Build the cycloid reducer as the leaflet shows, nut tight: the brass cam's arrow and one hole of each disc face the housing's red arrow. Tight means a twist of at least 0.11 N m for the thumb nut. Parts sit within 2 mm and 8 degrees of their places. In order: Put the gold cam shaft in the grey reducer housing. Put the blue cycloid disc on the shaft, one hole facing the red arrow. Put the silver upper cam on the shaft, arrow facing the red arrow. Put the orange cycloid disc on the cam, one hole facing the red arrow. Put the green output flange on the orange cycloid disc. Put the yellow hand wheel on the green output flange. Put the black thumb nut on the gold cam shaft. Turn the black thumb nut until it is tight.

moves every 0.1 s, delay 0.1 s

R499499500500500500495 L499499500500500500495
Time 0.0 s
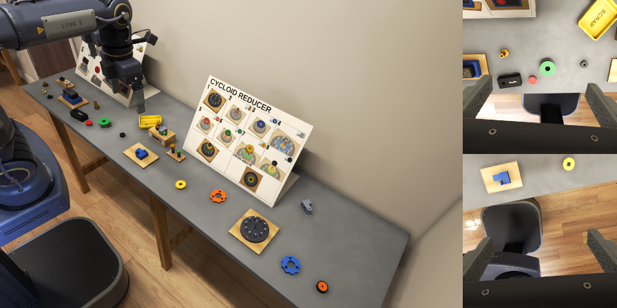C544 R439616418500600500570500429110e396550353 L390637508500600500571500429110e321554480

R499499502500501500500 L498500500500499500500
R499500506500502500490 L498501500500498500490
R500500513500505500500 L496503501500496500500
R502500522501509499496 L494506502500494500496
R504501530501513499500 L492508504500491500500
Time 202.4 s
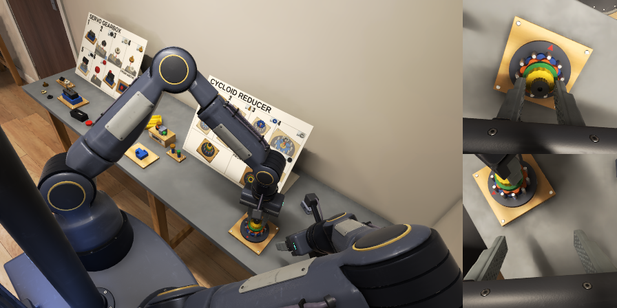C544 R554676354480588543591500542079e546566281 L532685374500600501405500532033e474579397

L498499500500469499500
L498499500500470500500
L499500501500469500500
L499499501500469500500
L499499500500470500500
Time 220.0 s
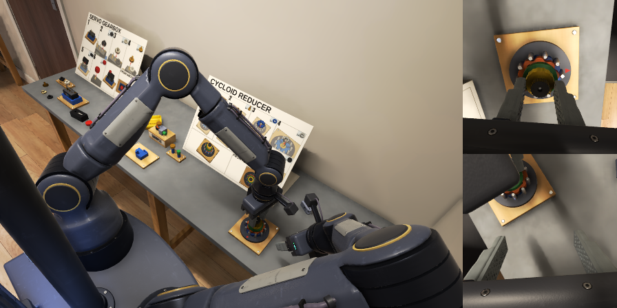C544 R554676354480588543591500542079e546566281 L532685374500600501424500435033e476574387

L499499500500472499500
L499499500500469499500
L499499500500469500500
L499499499500469500500
L499499500500477500500
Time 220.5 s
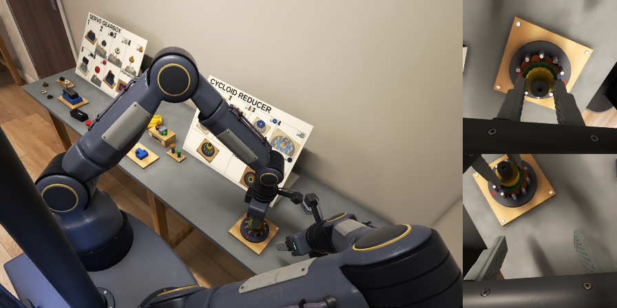C544 R554676354480588543591500542079e546566281 L532685374500600501468500405033e476572382

L498499500500489500500
hold
hold
hold
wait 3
L499500501500500499467
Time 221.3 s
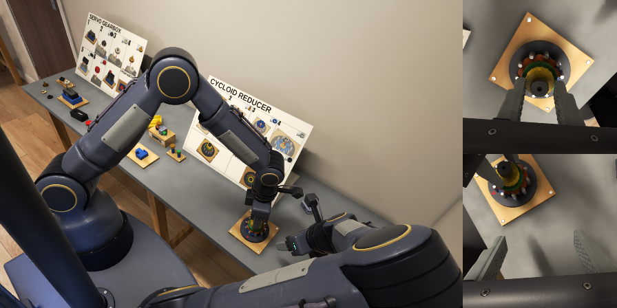C544 R554676354480588543591500542079e546566281 L532685374499600501483500401033e477571380

hold
hold
hold
L499499500
hold
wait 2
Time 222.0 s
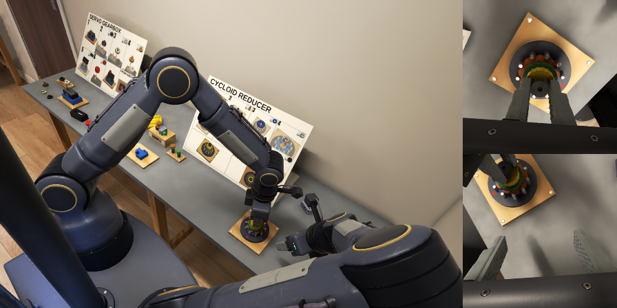C544 R554676354480588543591500542079e546566281 L532685374500600501483501401020e476571380

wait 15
L499499500500503500500
L499499500500507500500
L499499500500510500500
L499499500500510500500
L499499500500507500500
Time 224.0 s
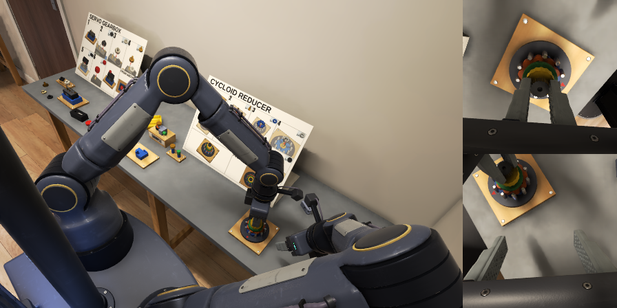C544 R554676354480588543591500542079e546566281 L532685374500600501475501403020e476572381

L499499500500505500500
L499499500500504500500
L499499500500504500500
L499499500500505500500
L499499500500499500500
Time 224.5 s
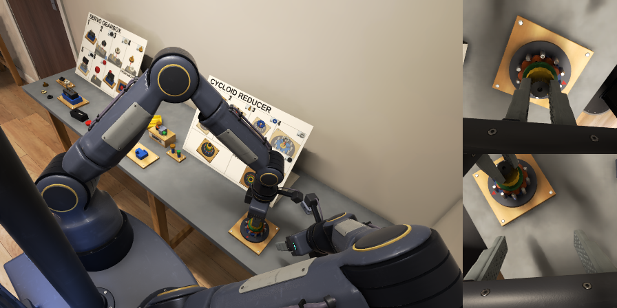C544 R554676354480588543591500542079e546566281 L532685374500600501466500406021e476572382

hold
hold
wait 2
L498499500500499500515
L498499500500499500513
hold
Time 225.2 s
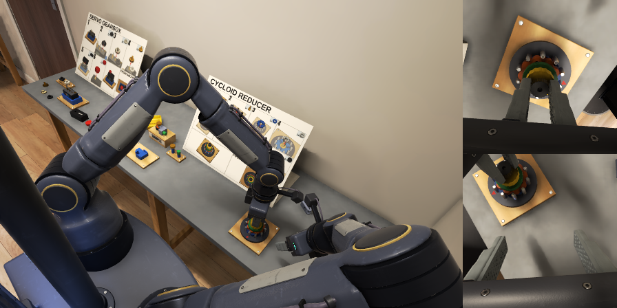C544 R554676354480588543591501542079e546566281 L532685374499600501467501406021e476572382

hold
hold
L499500500
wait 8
L499496500500500499503
L499492500500500499511
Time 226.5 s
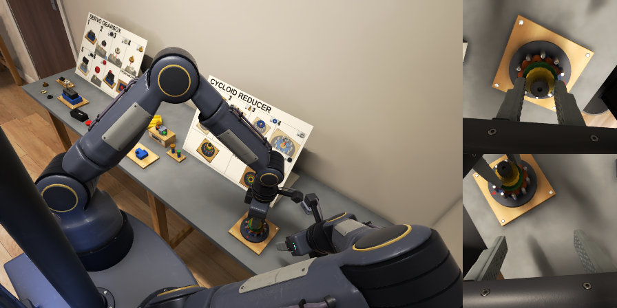C544 R554676354480588543591500542079e546566281 L532685374499600501468500405034e476572382

L499486500
L499482500500500500519
L498478500
L496475501500500500508
L493474502
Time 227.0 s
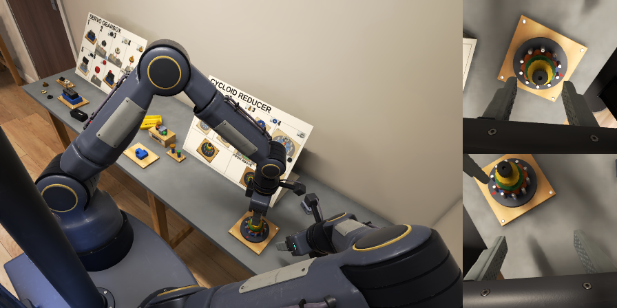C544 R554676354480588543591501542079e546566281 L532678374500600501468501405053e472568381

L489475504500500500509
L485475505
L482477506499500500508
L482480507
L484484507
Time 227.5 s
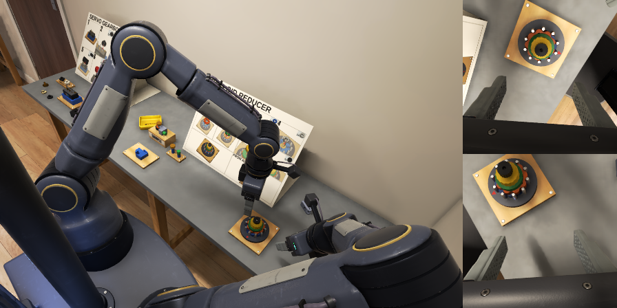C544 R554676354480588543591501542079e546566281 L526664376500600500468500405078e462561383

L487489504
L491494502
L495497502
L498499501500500500505
hold
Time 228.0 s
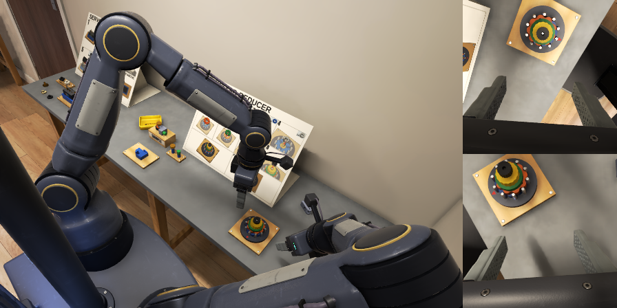C544 R554676354480588543591500542079e546566281 L521659378500600500468500405078e455557384

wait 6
L498499500500500500503
hold
hold
hold
L499499500500500500497
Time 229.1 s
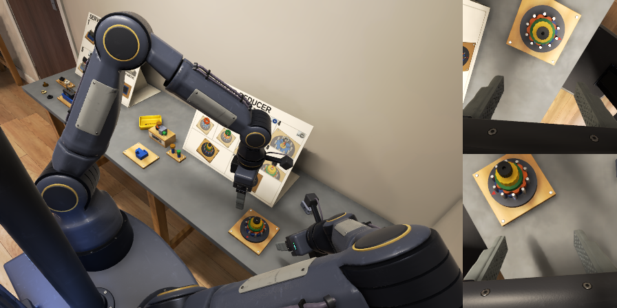C544 R554676354480588543591500542079e546566281 L521659378500600500468500405086e455557384

hold
hold
hold
L499500500500500499504
L499500500500500499514
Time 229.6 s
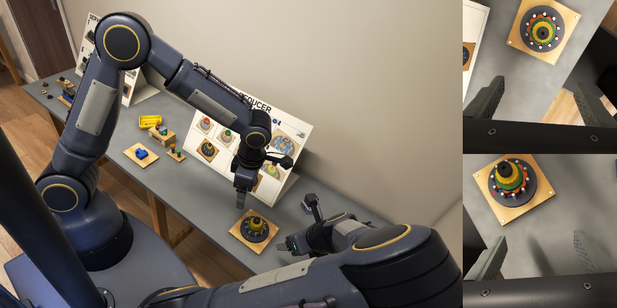C544 R554676354480588543591500542079e546566281 L521659378500600500468500405080e455557384

L499499500500500500500
hold
hold
L498500500500500500486
hold
hold
L499499500
done
